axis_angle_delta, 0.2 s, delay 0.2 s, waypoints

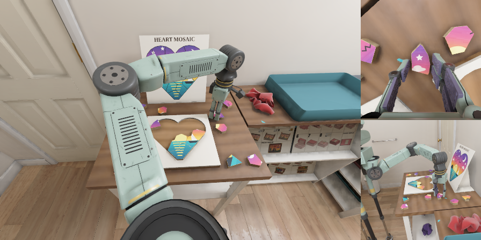R 695 -214 877, 0 0 -100, -83 56 0, 45. Base. Head -5 46. Camera 236 -7 1317, 69 -6 -72, -9 -100 0

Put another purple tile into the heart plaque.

position: 0.0 0.0 0.0; rotation: 0.83 -0.10 0.55 0.2; gripper: 3.2
base: 0.1 0.0 0.0
head: -0.1 0.0
